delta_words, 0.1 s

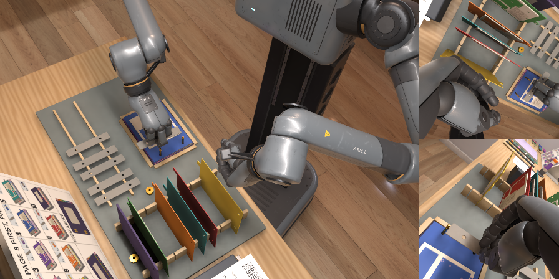R -66 1000 683, 0 100 0, 55 0 -83, 2, tips 17 39 122, 24 53 122, 6 62 125, -14 43 57. L 86 834 537, -30 36 88, 5 -92 39, 5, tips 17 -36 124, 24 -58 124, 6 -58 124, -14 -58 121. Camera 1091, 5 83 56, 100 -6 0

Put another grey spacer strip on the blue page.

R right 25 down 6 near 3 tipaway 0 close 2t501510496i500500499m500491496r500500500 L right 0t501499500i500501500m500500500r500500500
